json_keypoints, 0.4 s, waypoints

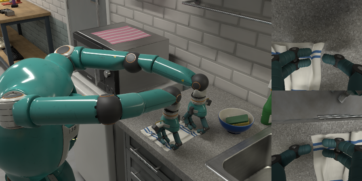R 541 -11 17, -2 2 -100, -71 70 2, 20, tips 0 -19 130, 12 18 130, -12 18 131. L 647 105 19, 0 1 -100, 72 -70 -1, 20, tips 0 19 130, 12 -18 130, -12 -18 130. Camera 600 -1042 805, -16 87 -46, 99 17 -2
{"right": {"points": [542.7, -13.6, 136.6, 554.7, -25.4, 16.2, 526.5, 2.5, 17.2], "thumb": [0.0, -19.0, 129.7], "index": [11.5, 17.8, 130.5], "middle": [-11.5, 17.7, 130.7]}, "left": {"points": [647.4, 103.9, 139.3, 661.6, 91.4, 19.1, 633.1, 119.1, 19.4], "thumb": [0.0, 18.9, 129.6], "index": [11.5, -17.5, 130.3], "middle": [-11.5, -18.2, 130.4]}}

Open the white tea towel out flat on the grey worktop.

{"right": {"points": [542.7, -14.1, 118.1, 555.2, -26.1, -2.4, 526.6, 2.2, -1.4], "thumb": [0.0, -19.6, 129.8], "index": [11.5, 17.9, 130.4], "middle": [-11.5, 17.8, 131.0]}, "left": {"points": [647.5, 104.9, 121.6, 663.4, 91.9, 1.6, 634.5, 120.3, 1.6], "thumb": [0.0, 19.6, 129.3], "index": [11.5, -17.6, 130.0], "middle": [-11.5, -18.3, 130.3]}}
